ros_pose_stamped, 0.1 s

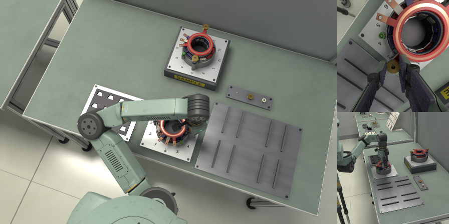R 546 -28 119, 0 0 -100, 73 68 0, 23. Base. Camera 246 -37 1193, 30 11 -95, 33 -94 0
pose: {position: {x: 0.5457, y: -0.0276, z: 0.1195}, orientation: {x: -0.400, y: -0.916, z: 0.000, w: 0.002}}
gripper: {position: 0.0234}
base: {forward: 0.0000, left: 0.0000, turn_left: 0.000}

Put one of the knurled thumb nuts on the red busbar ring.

pose: {position: {x: 0.5457, y: -0.0276, z: 0.1185}, orientation: {x: -0.348, y: -0.938, z: 0.000, w: 0.001}}
gripper: {position: 0.0389}
base: {forward: 0.0001, left: -0.0001, turn_left: 0.000}
